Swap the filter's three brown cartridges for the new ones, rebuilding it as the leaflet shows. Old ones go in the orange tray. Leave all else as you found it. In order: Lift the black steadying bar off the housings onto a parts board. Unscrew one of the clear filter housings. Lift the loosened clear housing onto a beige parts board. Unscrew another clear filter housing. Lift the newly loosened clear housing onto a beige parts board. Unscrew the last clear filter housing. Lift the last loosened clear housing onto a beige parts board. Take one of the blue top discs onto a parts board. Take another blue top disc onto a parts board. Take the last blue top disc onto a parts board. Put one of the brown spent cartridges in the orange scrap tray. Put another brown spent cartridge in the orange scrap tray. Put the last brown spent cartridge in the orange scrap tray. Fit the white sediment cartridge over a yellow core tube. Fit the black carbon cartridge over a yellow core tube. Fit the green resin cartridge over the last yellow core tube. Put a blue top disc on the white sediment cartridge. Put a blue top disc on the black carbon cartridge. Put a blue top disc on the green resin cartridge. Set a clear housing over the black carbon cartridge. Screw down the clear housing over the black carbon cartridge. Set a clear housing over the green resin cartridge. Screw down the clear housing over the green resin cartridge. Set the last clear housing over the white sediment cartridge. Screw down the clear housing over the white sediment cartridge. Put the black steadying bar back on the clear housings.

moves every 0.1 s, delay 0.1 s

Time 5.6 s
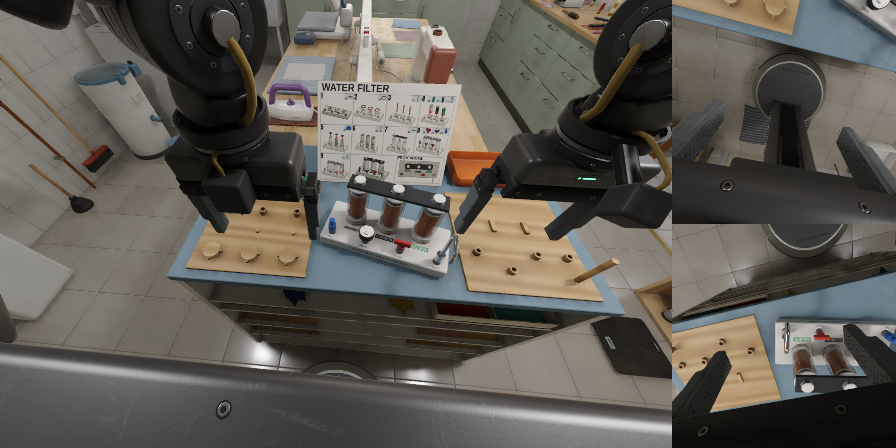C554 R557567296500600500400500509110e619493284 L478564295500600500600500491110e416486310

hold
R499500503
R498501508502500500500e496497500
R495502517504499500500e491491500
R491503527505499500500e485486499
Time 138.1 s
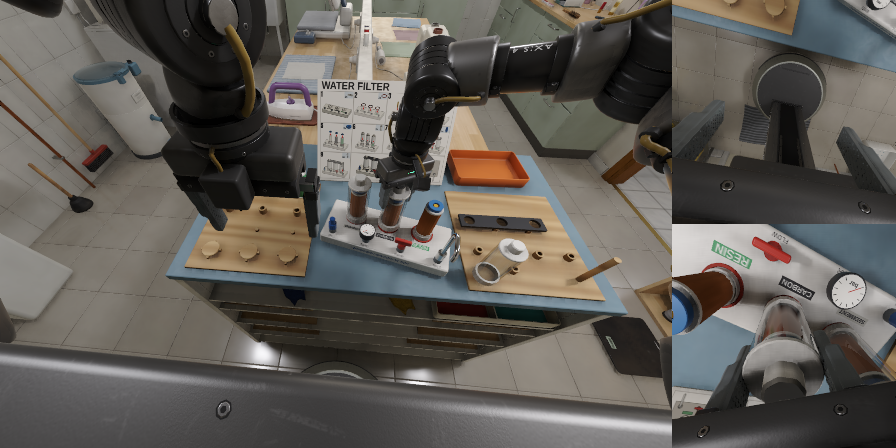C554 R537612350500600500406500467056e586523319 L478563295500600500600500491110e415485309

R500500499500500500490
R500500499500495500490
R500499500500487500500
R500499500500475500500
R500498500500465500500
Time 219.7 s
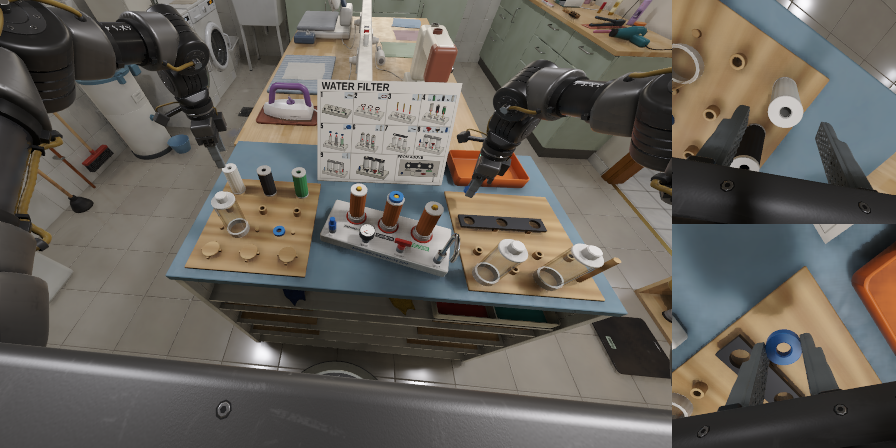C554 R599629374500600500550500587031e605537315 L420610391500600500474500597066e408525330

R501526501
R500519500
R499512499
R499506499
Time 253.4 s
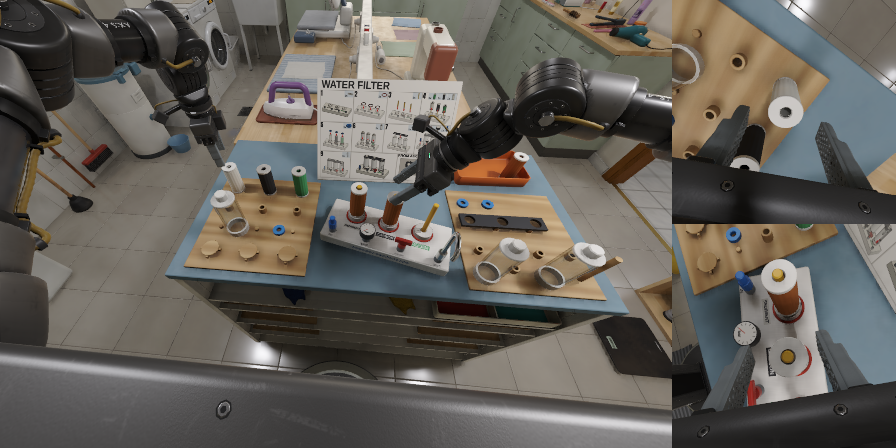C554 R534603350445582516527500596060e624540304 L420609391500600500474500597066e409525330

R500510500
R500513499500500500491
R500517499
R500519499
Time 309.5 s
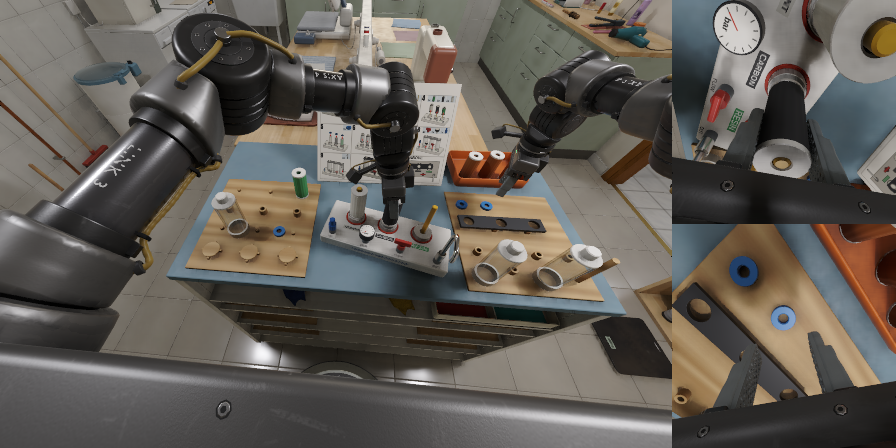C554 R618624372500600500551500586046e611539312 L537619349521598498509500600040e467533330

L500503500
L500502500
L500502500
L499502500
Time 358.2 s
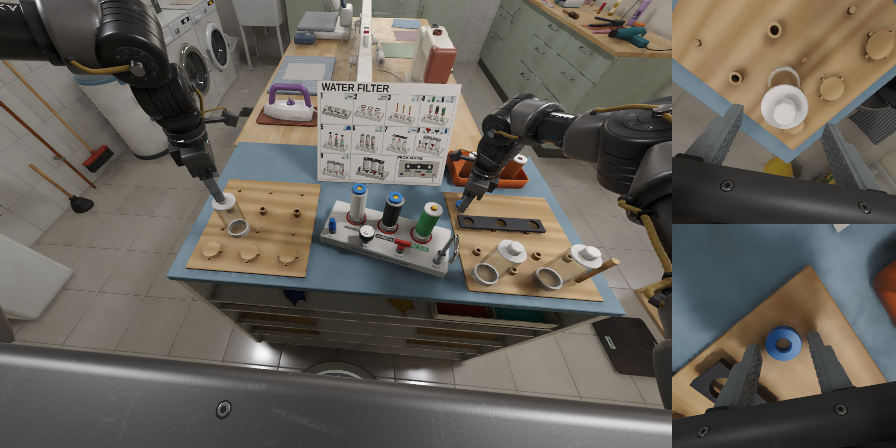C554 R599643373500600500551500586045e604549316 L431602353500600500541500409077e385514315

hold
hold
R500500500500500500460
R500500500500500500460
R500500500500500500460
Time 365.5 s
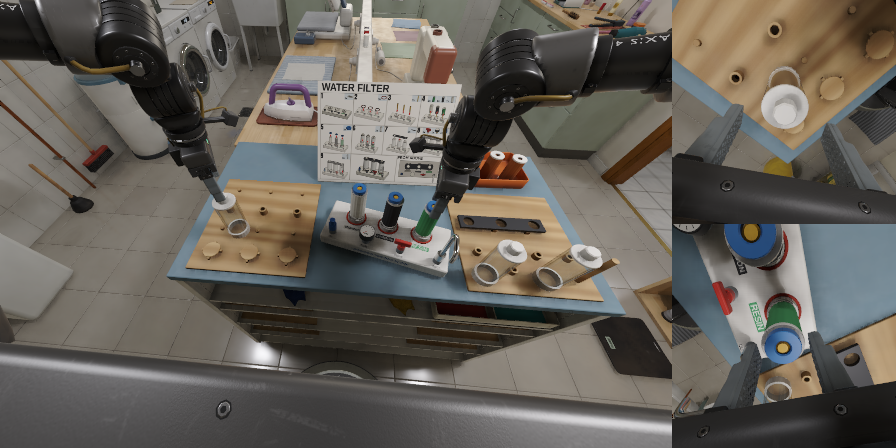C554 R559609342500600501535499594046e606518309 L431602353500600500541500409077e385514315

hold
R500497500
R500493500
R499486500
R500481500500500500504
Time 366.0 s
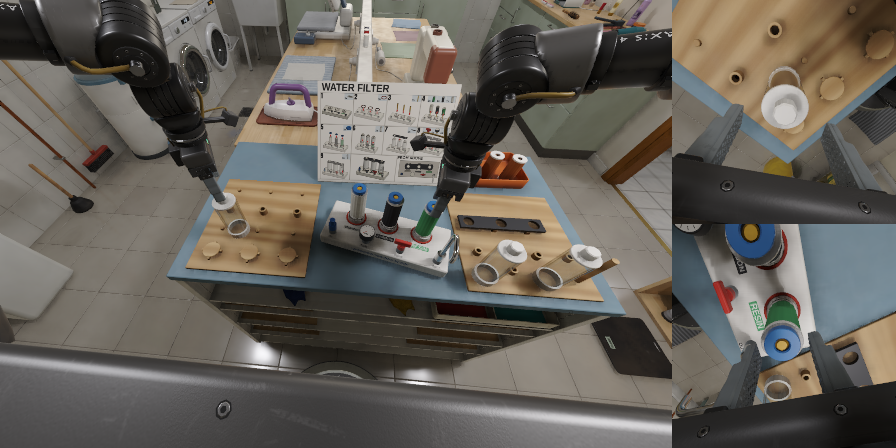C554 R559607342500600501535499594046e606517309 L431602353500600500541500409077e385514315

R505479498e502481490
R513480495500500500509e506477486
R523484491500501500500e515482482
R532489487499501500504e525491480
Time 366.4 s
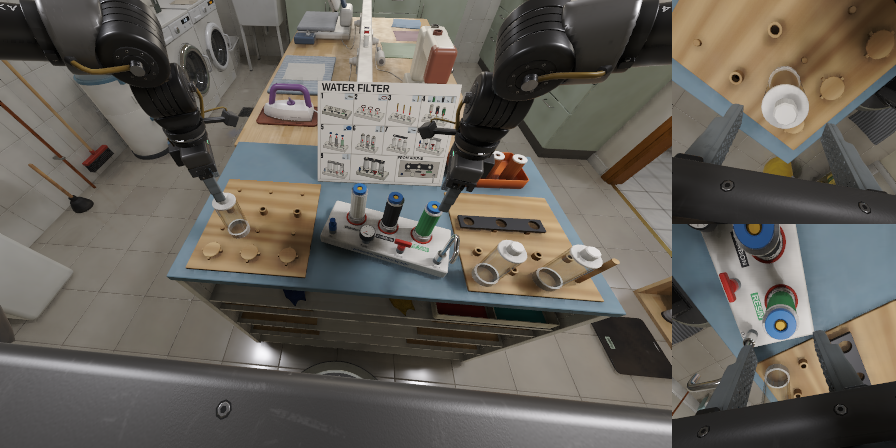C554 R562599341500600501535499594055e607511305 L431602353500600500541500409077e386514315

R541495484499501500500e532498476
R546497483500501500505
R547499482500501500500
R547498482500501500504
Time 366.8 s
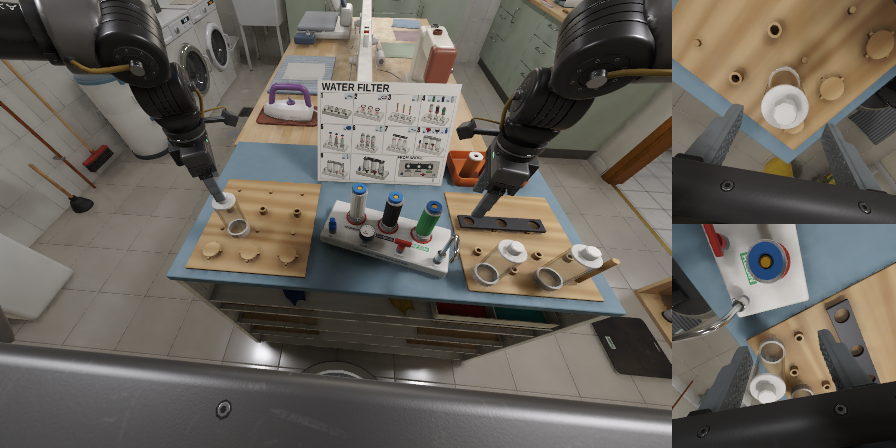C554 R578597334500600500536500593064e619508296 L431601353500600500541500409077e385514315

R547499481
R547499481499501500505
R547499481499501499500e529505467
R548499481500502499503e527506466
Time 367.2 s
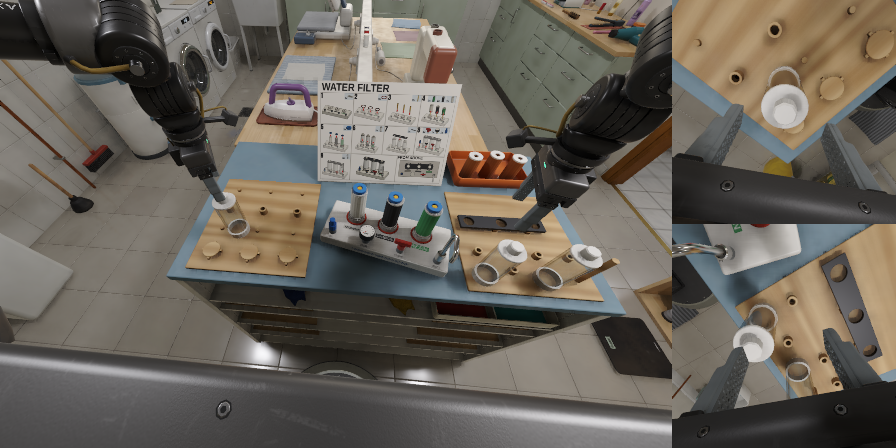C554 R596596327500600500537500593073e633511283 L431601353500600500541500409077e385514315

R547499481e526508466
R546500481500502500500e524511466
R545502482
R544505482499502500500
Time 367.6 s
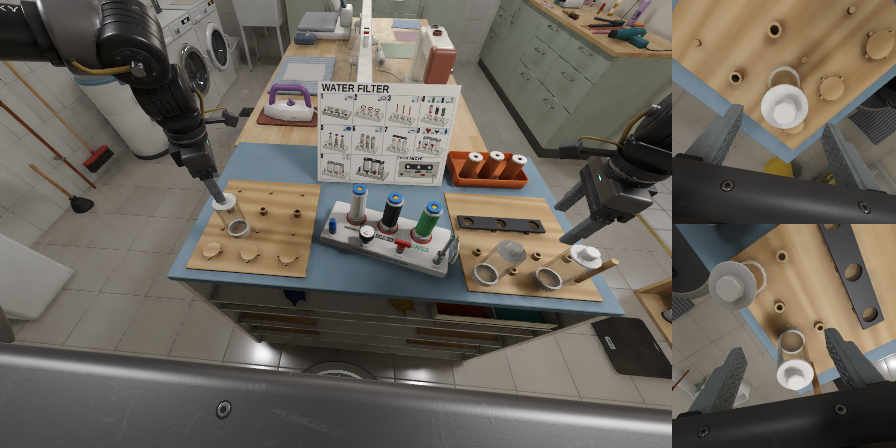C554 R615597319500600500539500592076e644515269 L431602353500600500541500409077e385514315

R539508484499502499500
R532510486500503499500
R523509490
R515507493
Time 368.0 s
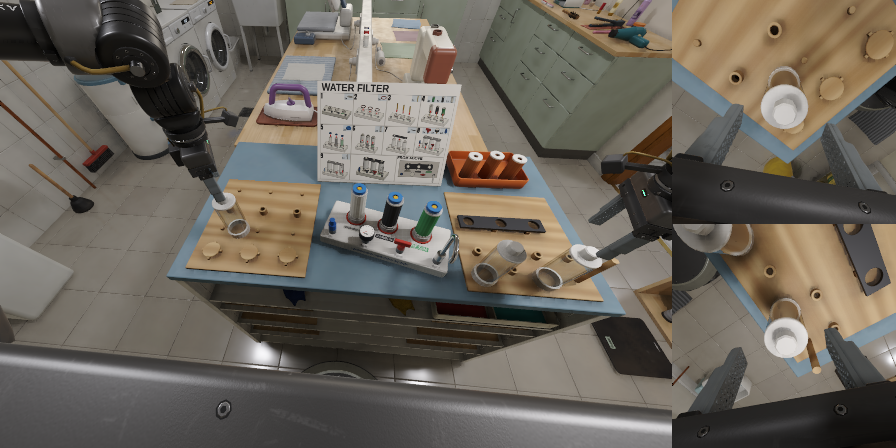C554 R630600313500600500542500591076e650521258 L431602353500600500541500409077e385514315

hold
R502501499
R500500500
hold
hold
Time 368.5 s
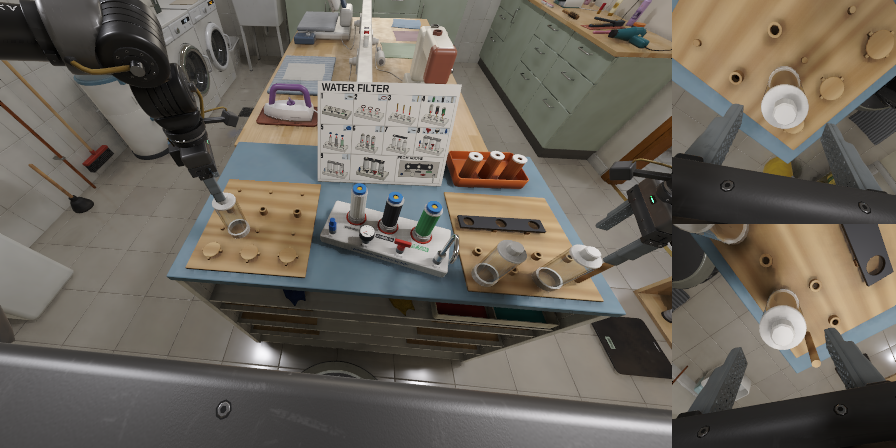C554 R632601311500600500542500591076e652524255 L431602353500600500541500409077e385514315

R500503500500501500503
R500506500500501500496
R500512500
R500518499500500500491
R500524499
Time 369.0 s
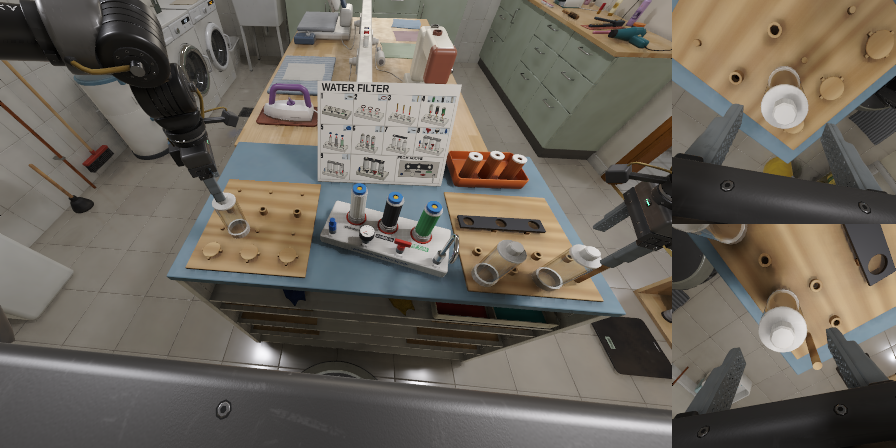C554 R632604312501600500543500590076e652525256 L431602353500600500541500409077e385514315

R501527499e501508503
R501527499
R500526499
R499525499500500501500
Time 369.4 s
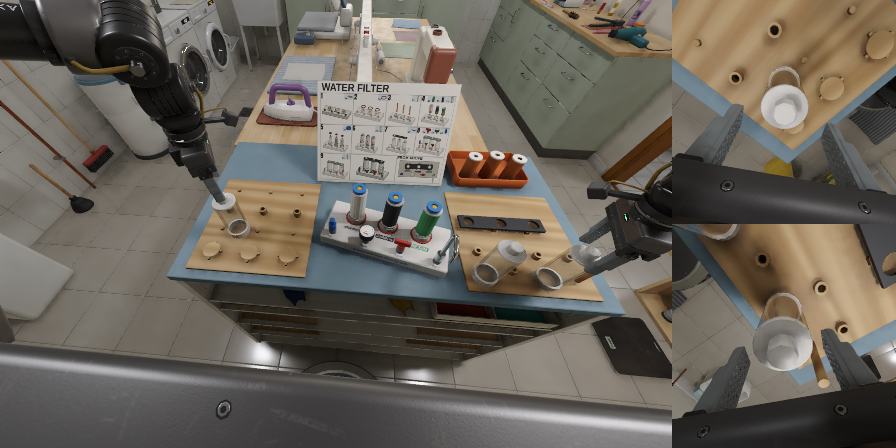C554 R633614311501600500543500590070e653528257 L431602353500600500541500409077e385514315

R499521500500501501503
R500515500
R500510500
R500505499500500500496
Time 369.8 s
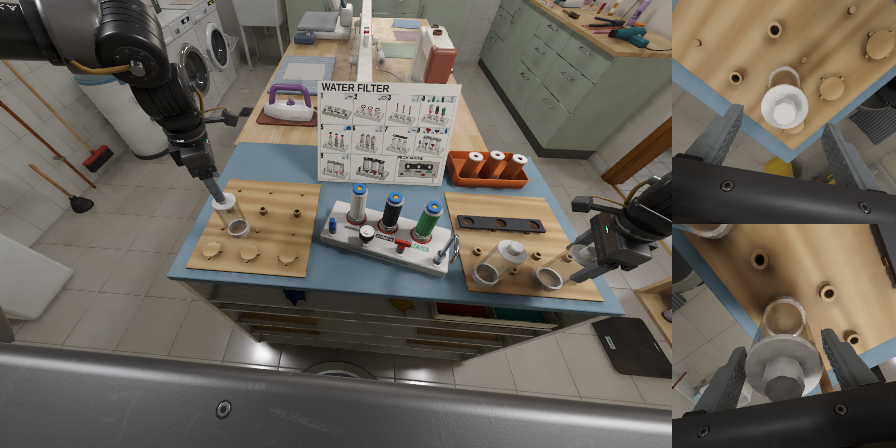C554 R632622311500600499544501590072e653532259 L431602353500600500541500409077e385514315

hold
hold
hold
hold
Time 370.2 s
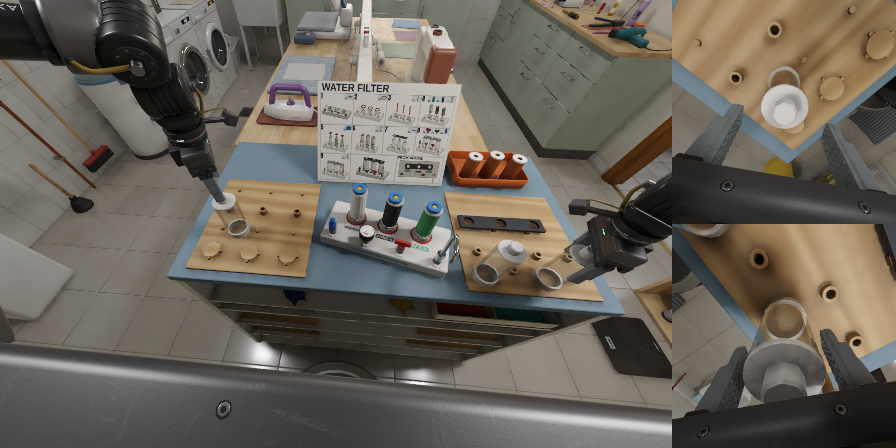C554 R633624311500600499544501590068e653532259 L431602353500600500541500409077e385514315

hold
R500499500500500500460
R500499500500500500460
R500500500500500500460
R500500500500500500490
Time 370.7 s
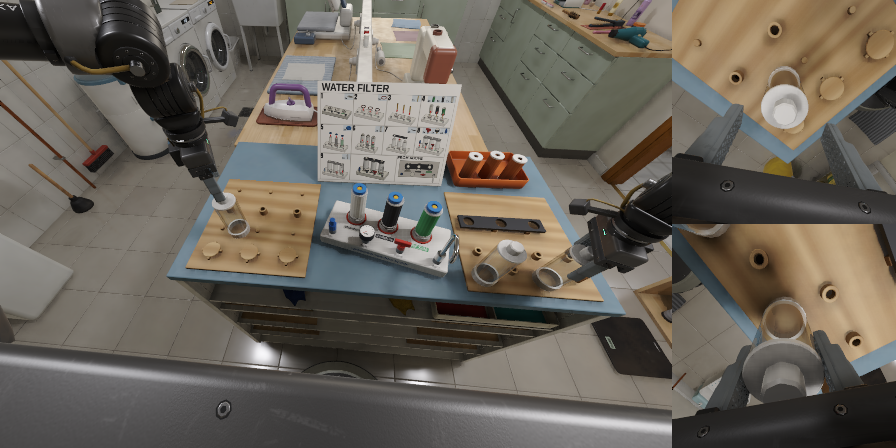C554 R633624311500600499544501590056e653532259 L431602353500600500541500409077e385514315

R500500500500500500490
R500500500500500500490
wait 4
R500495500
R500490500
R499481500
R499474500
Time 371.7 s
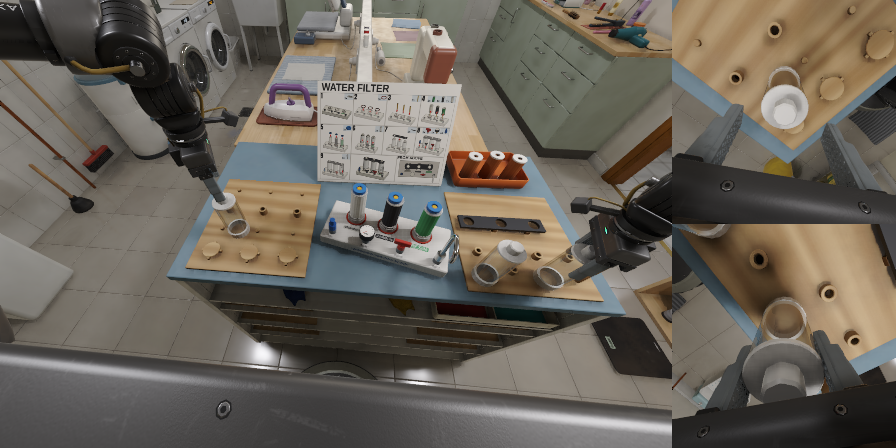C554 R633622311500600499544501590056e653532258 L431602353500600500541500409077e385514315

R499465501500499499500
R498459502500498500500
R497456507500497500500
R496454511500496500500e490471506
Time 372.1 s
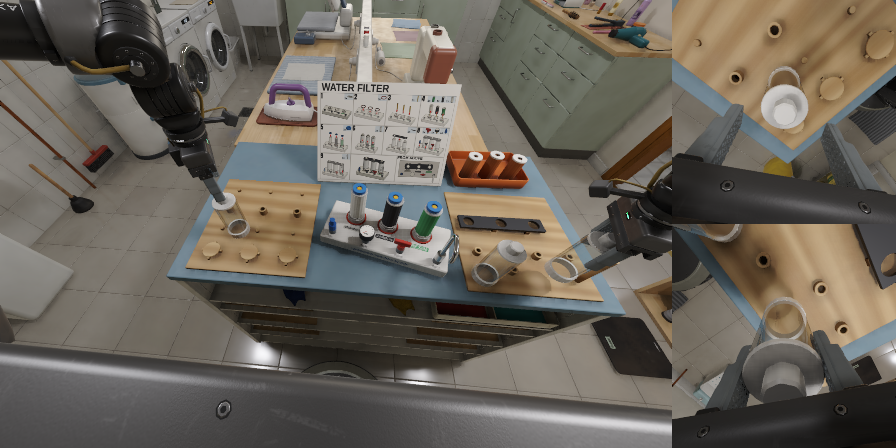C554 R632609312500600500543500590056e653528256 L431602353500600500541500409077e385514315

R494452515500494499500e484462509
R491452516500493499500e480459511
R486456518500491500500e479464513
R480462519500490500500e476465515
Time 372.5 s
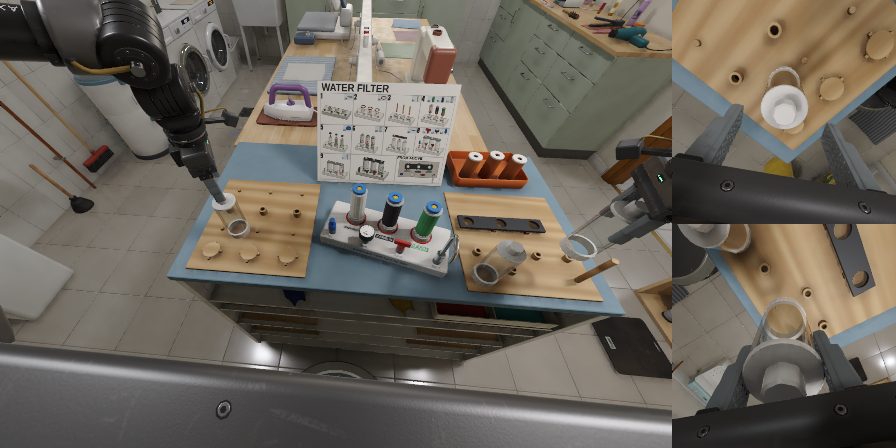C554 R630591317500600500536500593056e647515259 L431602353500600500541500409077e385514315

R472473520500489500500e474468518
R464483521500488500500e474474522
R458491522500486500500e475482526
R454496522500485500500e475488529
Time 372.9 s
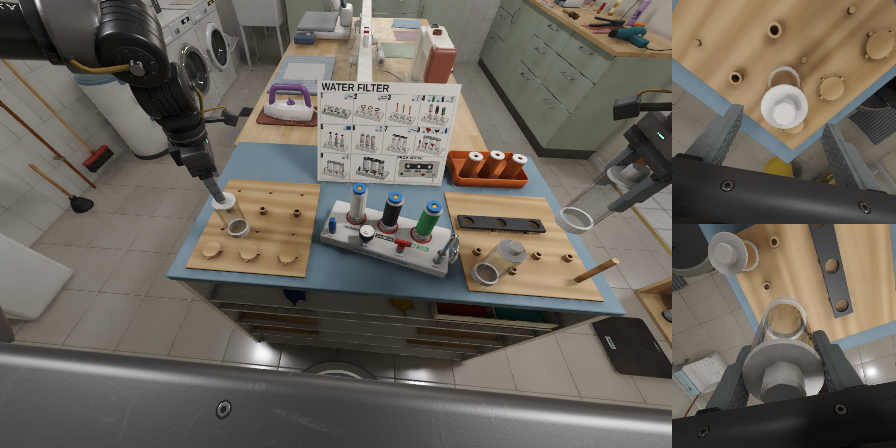C554 R620579325500600500522500598056e637502267 L431601353500600500541500409077e385514315

R452498523500485500500e473490530
R451498523500485501500e471491529
R452498522500485501500e469492528
R452499520500485501500e469493527
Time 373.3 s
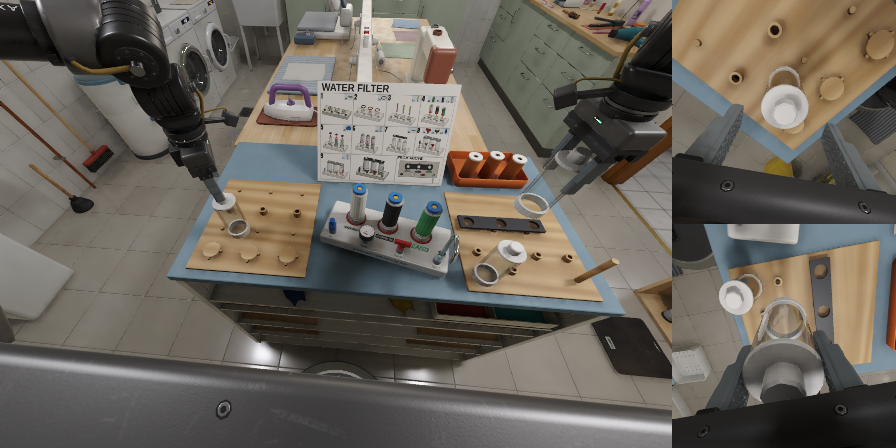C554 R601578334501600500501500600056e626497279 L431602353500600500541500409077e385514315

R453498517501484500500
R454499514501483500500
R456499511500483500500
R457499509500482501500
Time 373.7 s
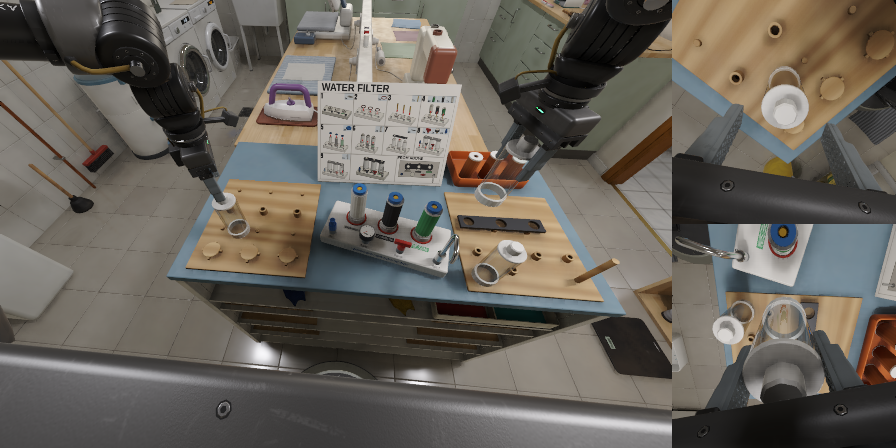C554 R583578341501600500479500598056e614495289 L431602353500600500541500409077e386514315

R457499507500482501500
R457500506500481500500
R457500506500481500500
R457500506500482500500
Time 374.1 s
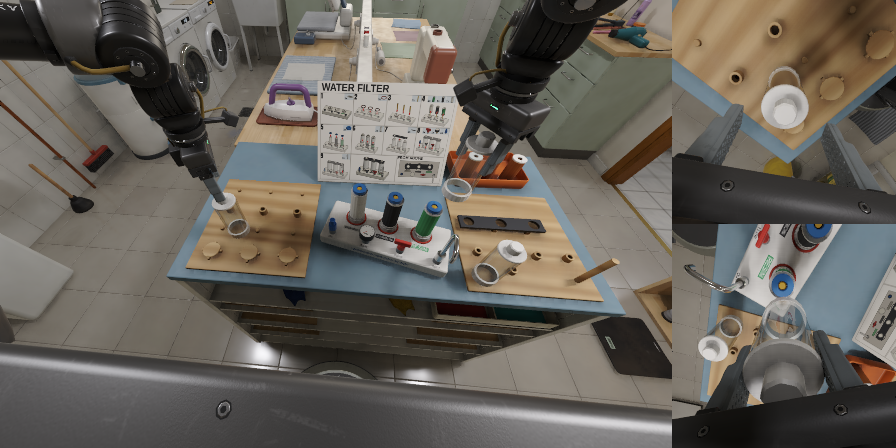C554 R565578345500600500455500590056e602493296 L431602353500600500541500409077e385514315

R458500506500483500500
R460501506500483500500
R465503505500485501500
R469506504500487501500
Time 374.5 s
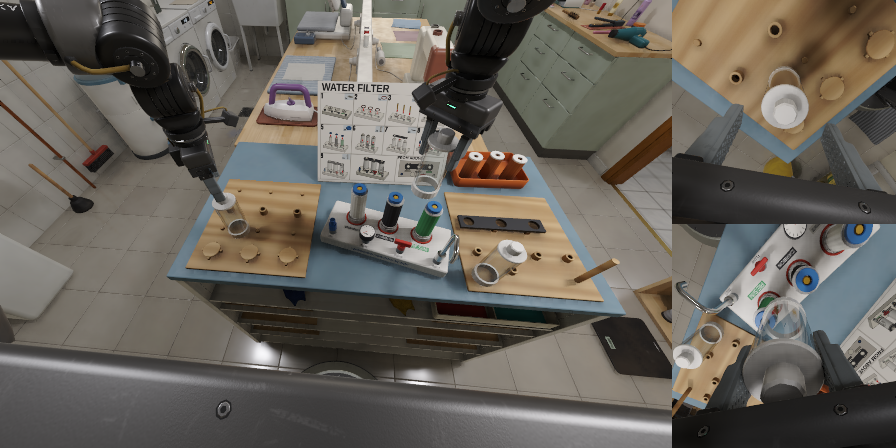C554 R549578347501600500435501576056e589493301 L431602353500600500541500409077e386514315

R476508503500491500500
R482510503501494500500
R489508502501497500500
R494505501500498500500
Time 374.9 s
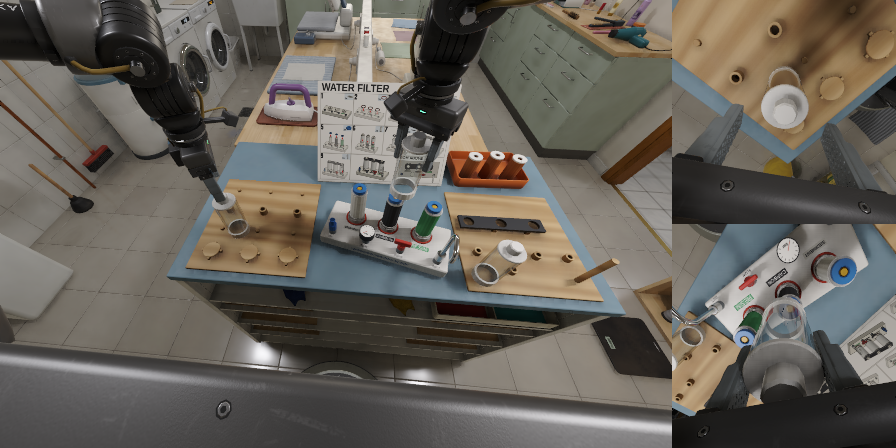C554 R538581349501600500425501566056e581494305 L431602353500600500541500409077e386514315

R498502500
hold
hold
hold
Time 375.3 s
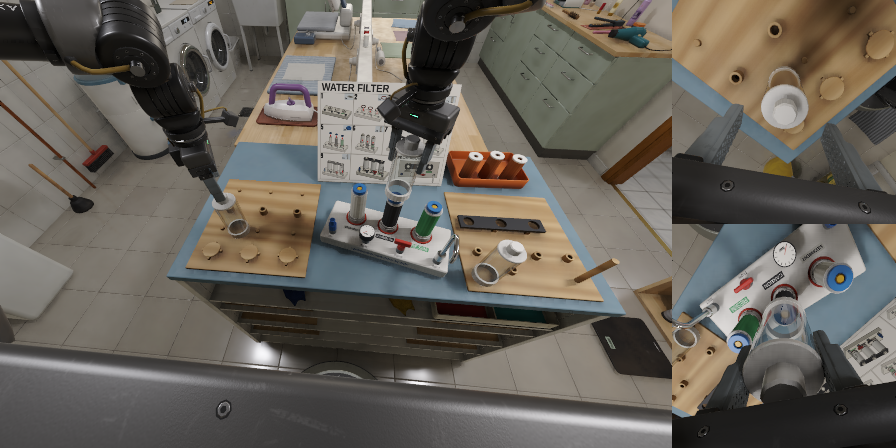C554 R537583349501600500424501565056e580495306 L431602353500600500541500409077e385514315

R500501500
R500503500
R500505500
R500505499
R500505499
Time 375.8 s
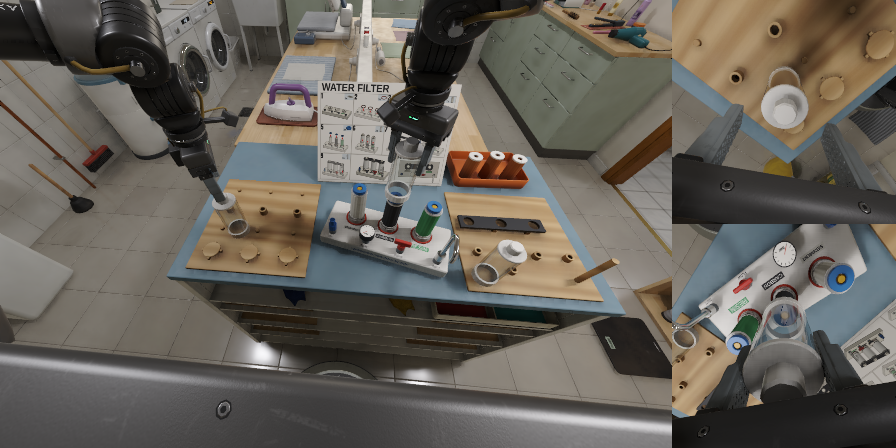C554 R537584349501600500424501565056e580496307 L431602353500600500541500409077e385514315

R500505500
R500505500
R500505500
R500505499
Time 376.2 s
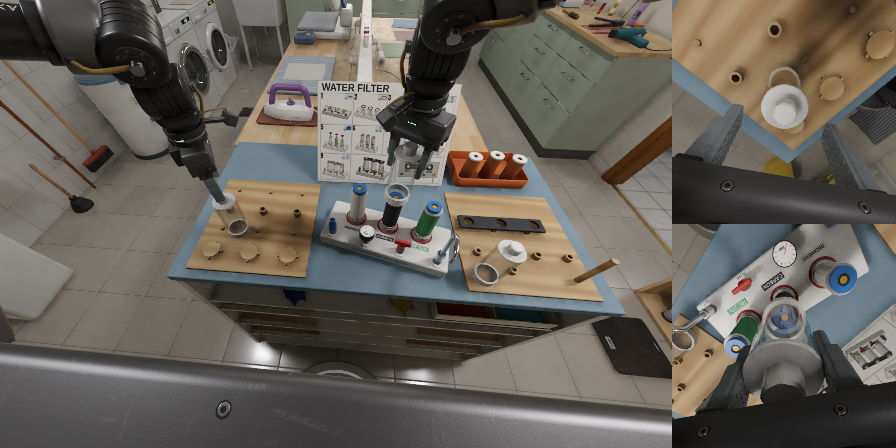C554 R537586349501600500424501565056e580497307 L431602353500600500541500409077e385514315

R500505500
R500505500
R500506500
R500506499
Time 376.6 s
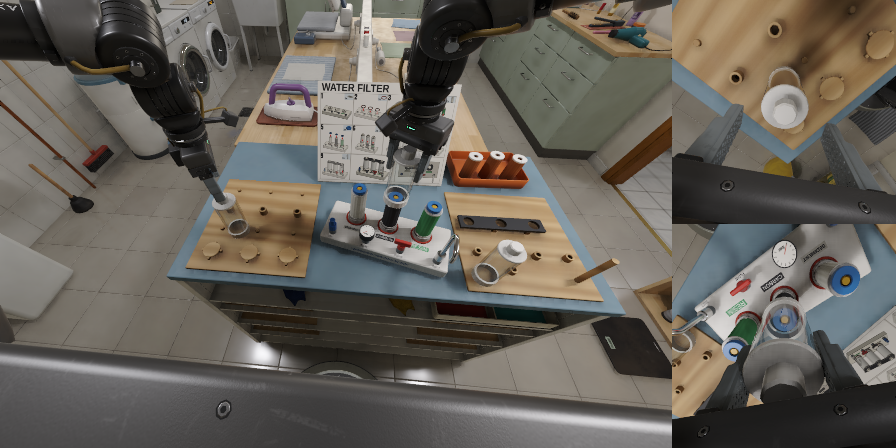C554 R537589349501600500424501565056e580498308 L431602353500600500541500409077e385514315

R500505500
R500504500
hold
hold
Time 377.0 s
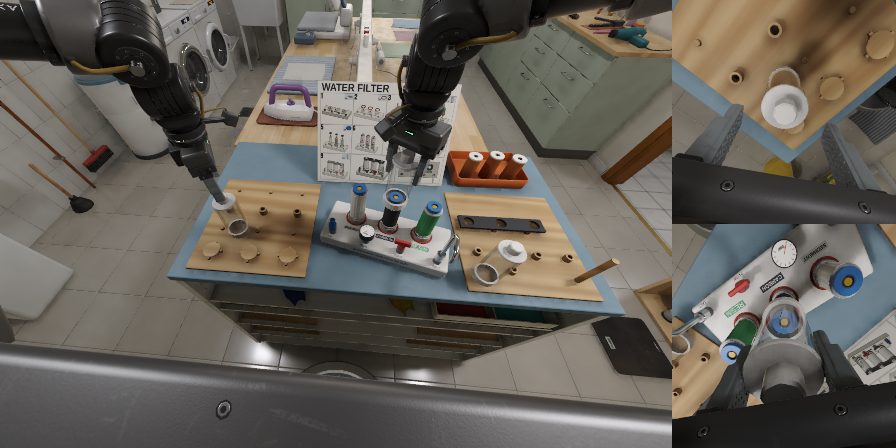C554 R537591349501600500424501565056e580500309 L431602353500600500541500409077e385514315

hold
R500501499
R500504500
R500509500
R500513500
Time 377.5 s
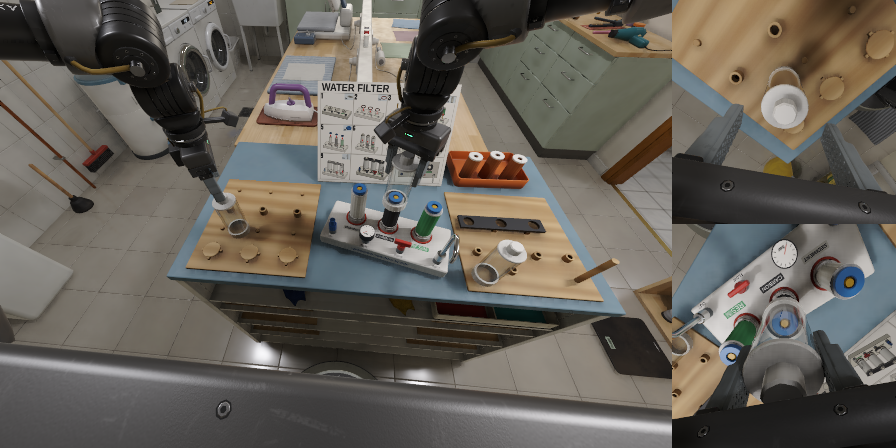C554 R537592349501600500424501565056e580500309 L431602353500600500541500409077e385514315

R500516499
R500518499
R500519500
R500519500
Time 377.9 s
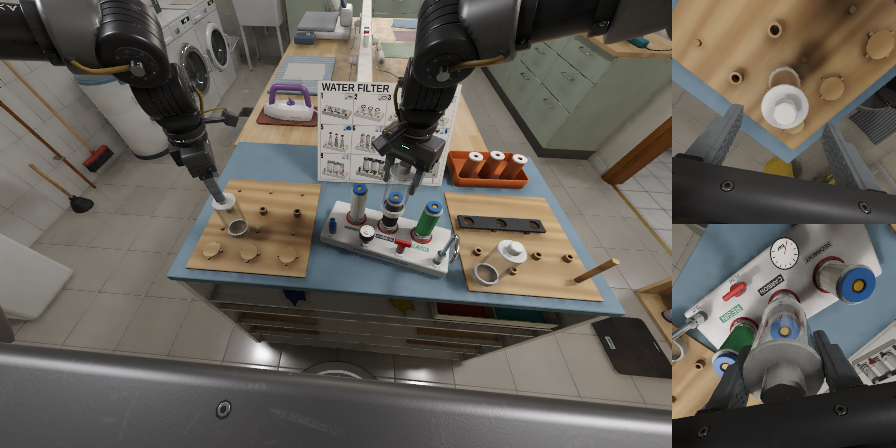C554 R537599349501600500424501565056e581504312 L431602353500600500541500409077e385514315

R500519500
R500519499
R500518500
R501515499
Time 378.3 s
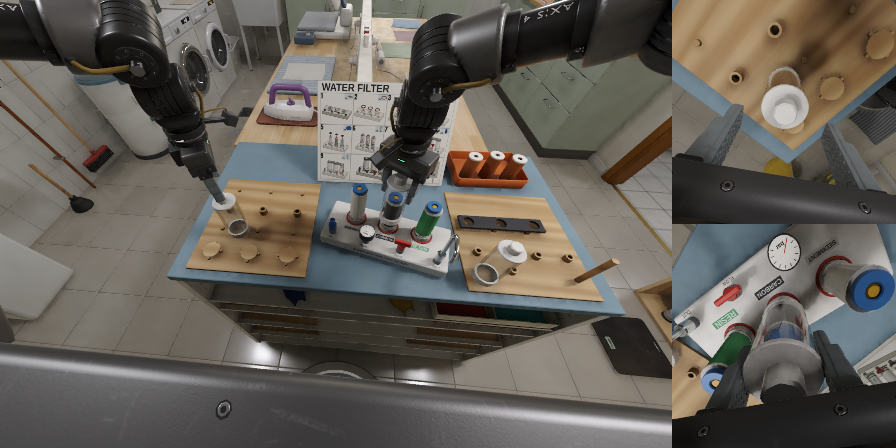C554 R537607349501600500424501565056e581509314 L431602353500600500541500409077e385514315

R501510500
R500506500
R500503500
hold
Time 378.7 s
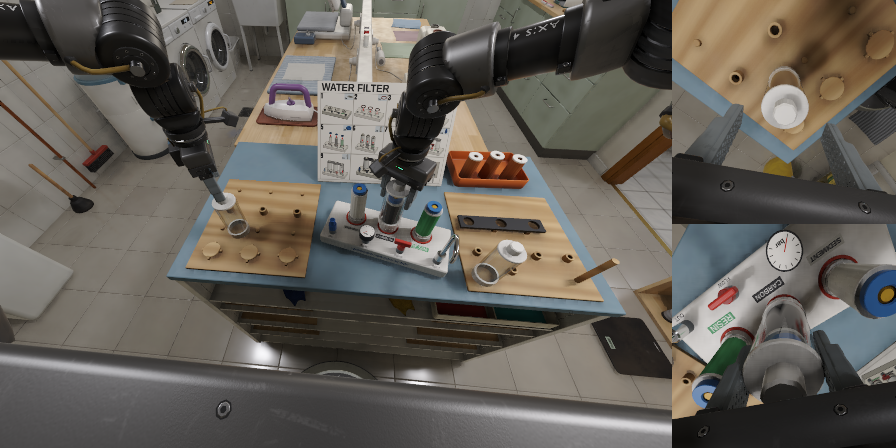C554 R537611349501600500424501565056e581512316 L431602353500600500541500409077e385514315

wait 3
R500500500
R500501500
R501501500
R501501501
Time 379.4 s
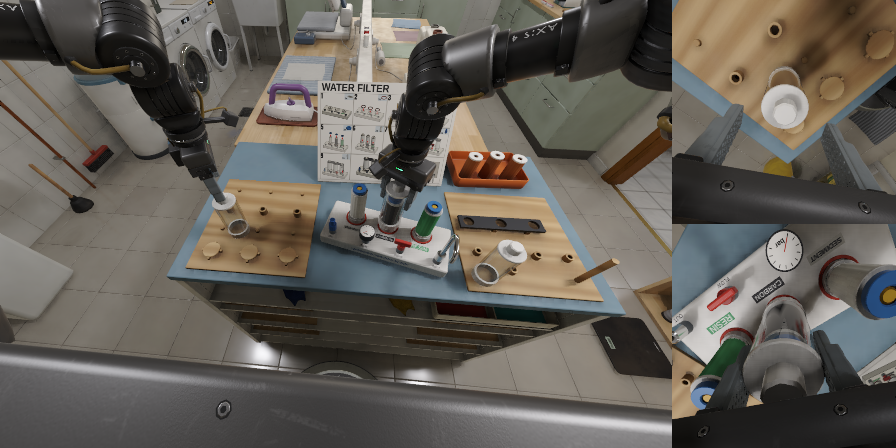C554 R537611349501600500424501565056e581513316 L431602353500600500541500409077e385514315

R501502501
R500502500
R500502499
hold
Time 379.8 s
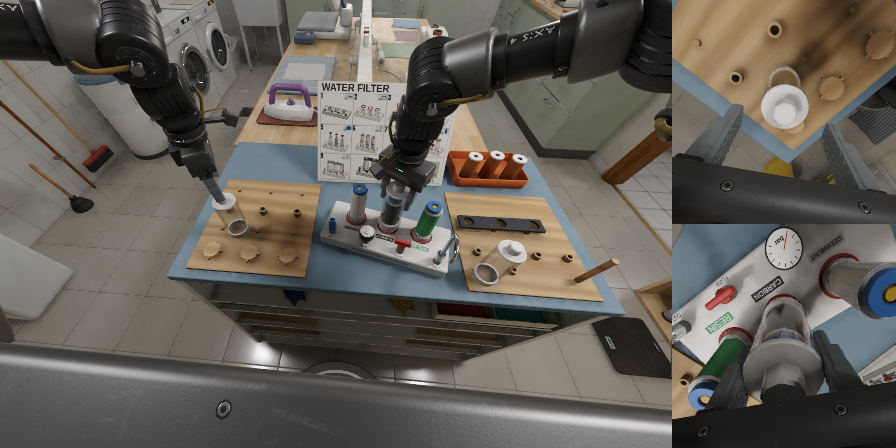C554 R537612350501600500424501565056e581513316 L431602353500600500541500409077e385514315

R500501500
R500501500
R500502500
hold
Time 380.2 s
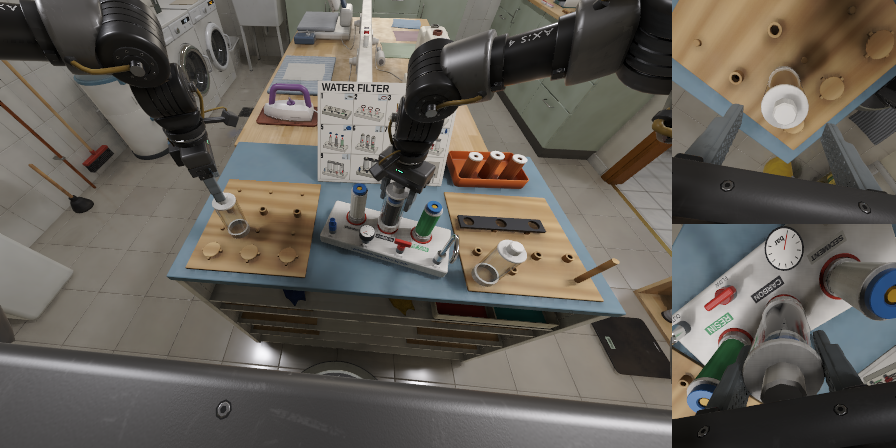C554 R537613350501600500424501565056e581514316 L431602353500600500541500409077e385514315

R500499500
hold
hold
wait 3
R500500500500509501500
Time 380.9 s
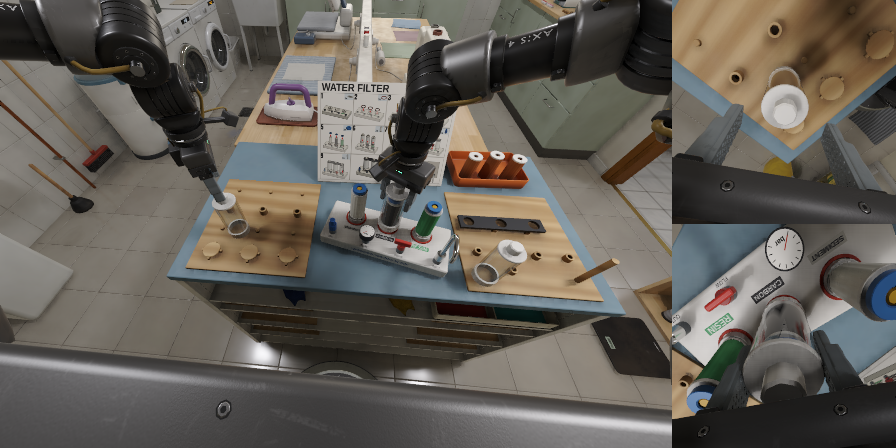C554 R537613350501600500424501565056e581514316 L431602353500600500541500409077e385514315

R500500500500519501500
R500500500500531500500
R500501500501540500500
R500501500501549500500
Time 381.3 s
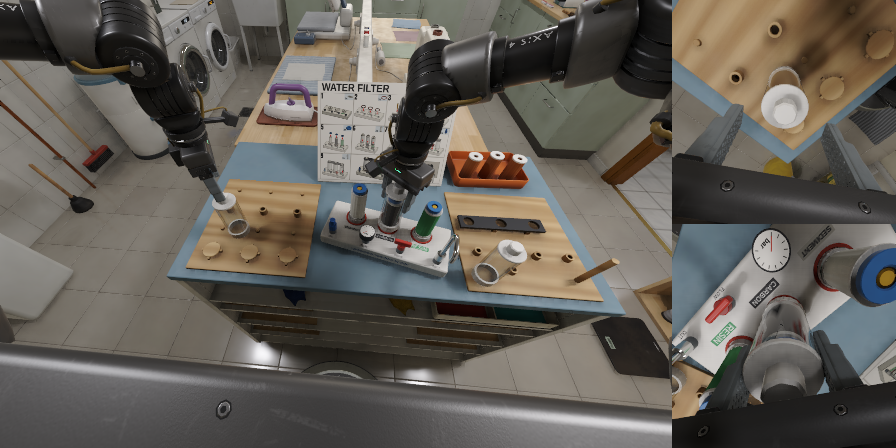C554 R537613350500600500440501580056e582515317 L431602353500600500541500409077e385514315

R500501500501553500500
R500501501501556500500
R500501501501557500500
R500501501501557500500
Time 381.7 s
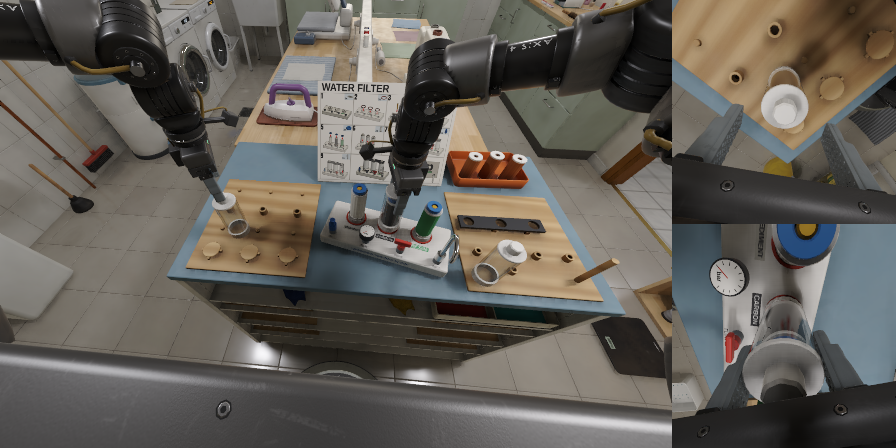C554 R537613349500600499507501600056e584520318 L431602353500600500541500409077e385514315

R500501501501558500500e504509502
R500501502501557500500e500500500
R500501502501557500500e499499500
R500501502501557499500e500502500
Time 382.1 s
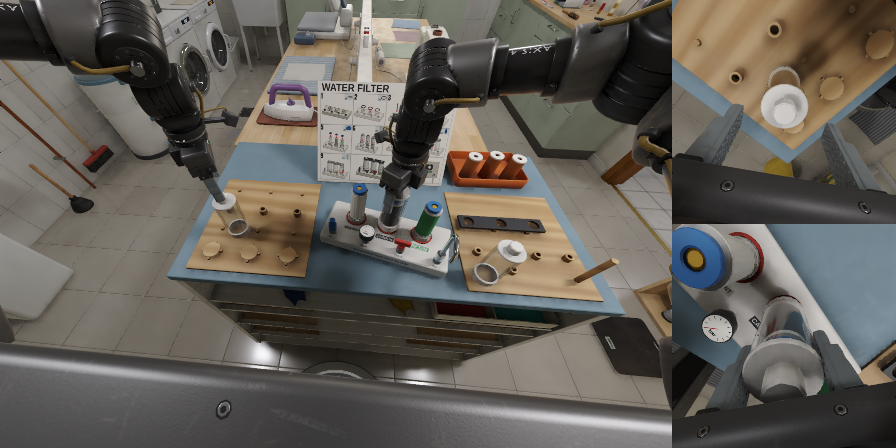C554 R537613349500600499575501566056e586523319 L431602353500600500541500409077e385514315

R501501502501557499500e499500500
R501501502500557499500e499500500
R501501502500557499500e497496500
R501501502500558499500e498499500
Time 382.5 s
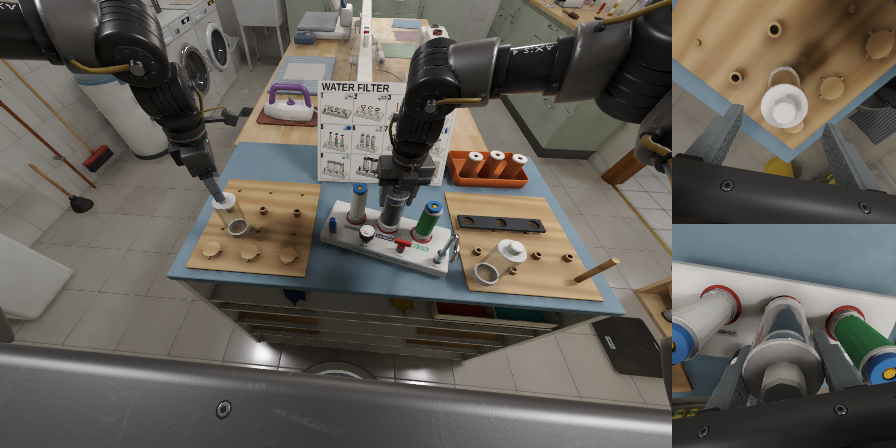C554 R537613349500600500600500494056e586523319 L431601353500600500541500409077e386514315

R502501502500556499500e499501501
R502501502500557500500e499500500
R502501501500557500500e499501501
R502501501500557500500e499500500
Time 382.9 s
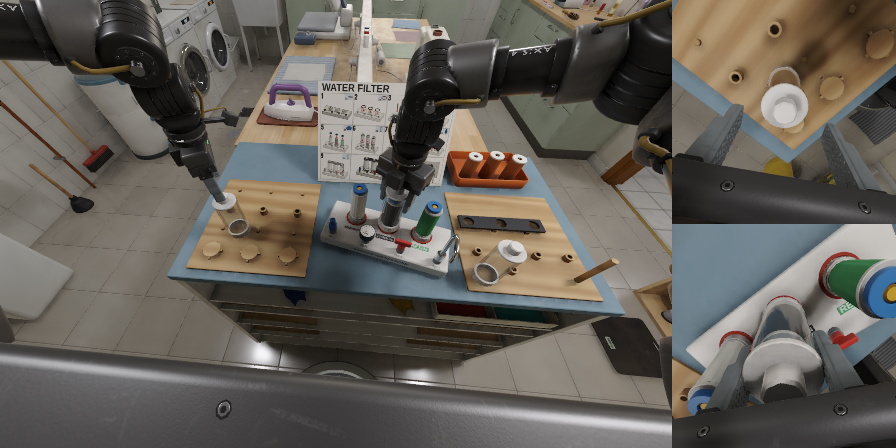C554 R537613350500600500567500425056e586523319 L431602353500600500541500409077e386514315

R502501501500557500500e499500500
R502501501500557500500e499501500
R502501501500557500500e499499500
R502501500500557500500e501501501
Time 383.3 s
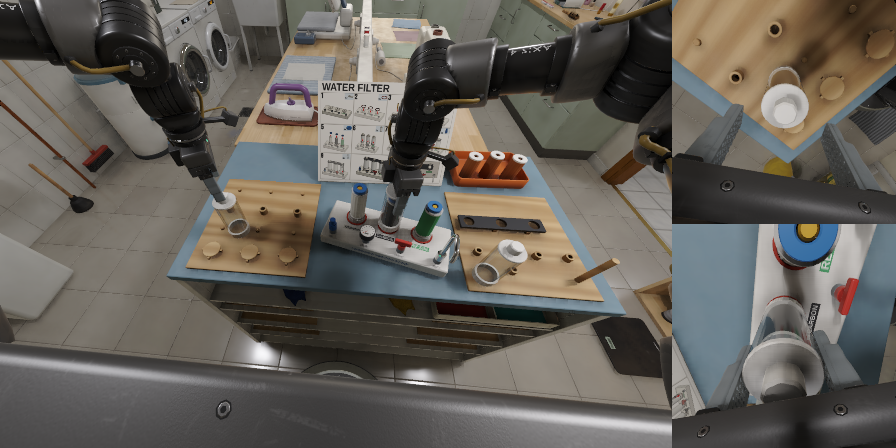C554 R537613350500600500495500400056e586523319 L431601353500600500541500409077e386514315

R502501500500556500500e500500500
R502501500500553500500e500499500
R502501500500547500500e501501500
R502501500500537500500e503504501
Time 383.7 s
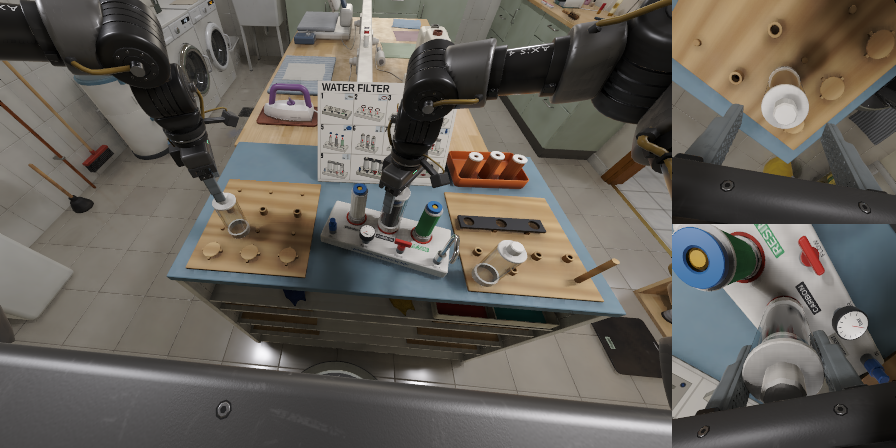C554 R537613350501600500427500432056e585523319 L431602353500600500541500409077e386514315

R501501500500527500500e503506501
R501501500500515500500e502503500
hold
hold
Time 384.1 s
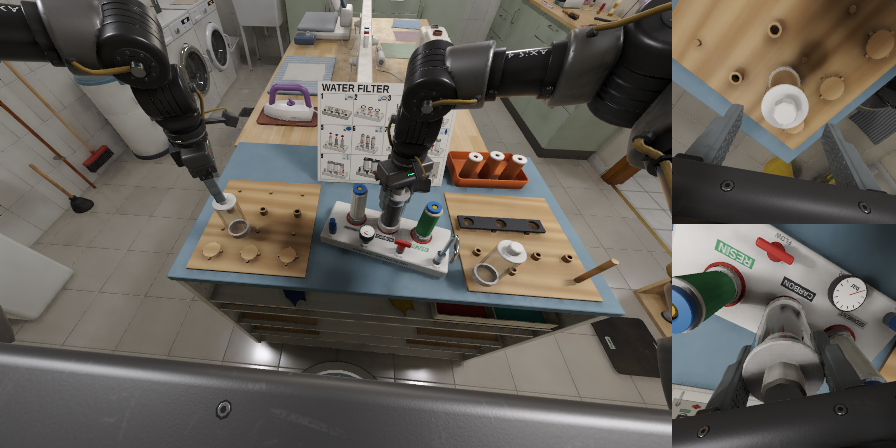C554 R537614350501600500406500466056e585524319 L431602353500600500541500409077e386514315

hold
R501501500500500500514
R501501500500500500512
hold
R501500500
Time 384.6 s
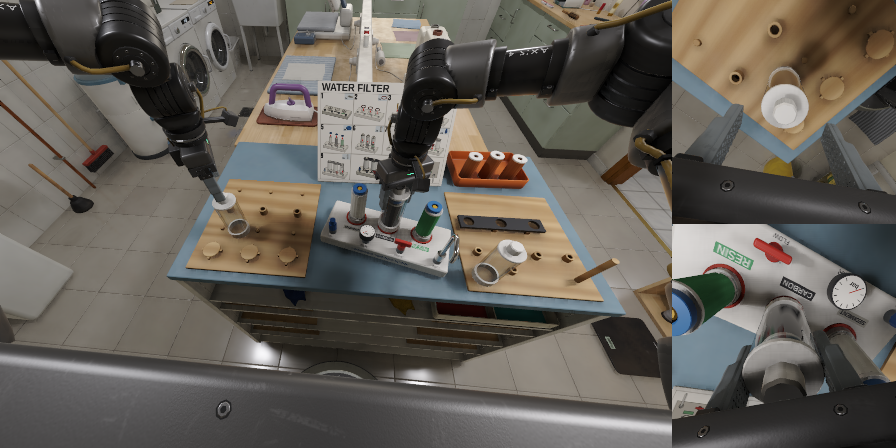C554 R537614350501600500406501467059e586524319 L431602353500600500541500409077e386514315

R500499499500498500500
R500499499500491500500
R499500500500482500500
R500500500500470500500
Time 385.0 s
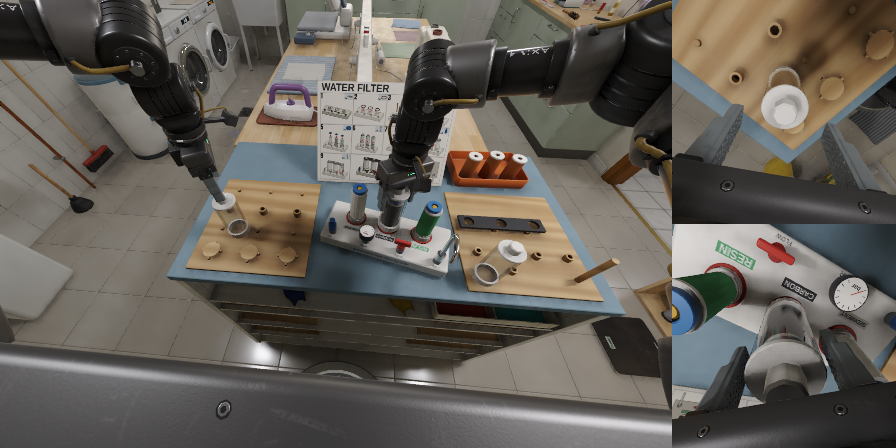C554 R537614349501600500407500463068e586524319 L431602353500600500541500409077e385514315

R500500500500460500500
R500500500500451501500e497489497
R500499500500446500500
R500499500500444500500
